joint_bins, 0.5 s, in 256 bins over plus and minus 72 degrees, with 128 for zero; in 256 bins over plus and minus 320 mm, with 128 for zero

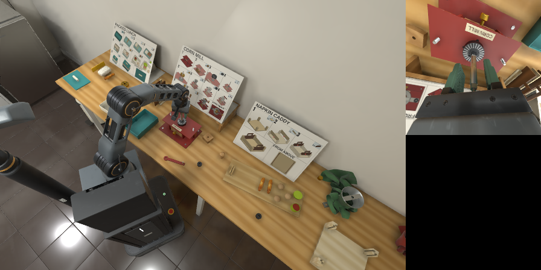R joints 66 25 102 0 53 -33, 246 -418 154, 1 -1 -100, 54 84 0, 40. Torso joints 530. Base. Camera -450 -164 1121, 45 -27 -85, -43 -90 5

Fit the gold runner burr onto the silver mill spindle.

121 123 119 124 139 122 110 128 128 128 128
